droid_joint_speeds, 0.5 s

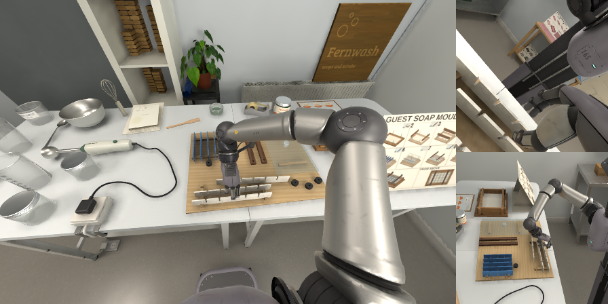R joints 120 23 49 97 148 85 48, 377 -53 81, -1 -1 -100, -100 0 1, 30, tips 13 17 105, 20 61 105, 5 60 105, -8 34 55. Torso joints 844. Base. Head -6 49. Camera 129 -9 564, 66 -6 -75, -10 -100 0

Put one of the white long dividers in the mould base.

[-0.03, -0.02, -0.01, 0.07, -0.02, -0.08, 0.03, 0.79, 0.000, 0.016, 0.001, 0.000, -0.017, 0.000, 0.000, -0.012, 0.000, 0.000, 0.000, 0.000, 0.000, 0.000, 0.000, 0.000, 0.00, 0.00]
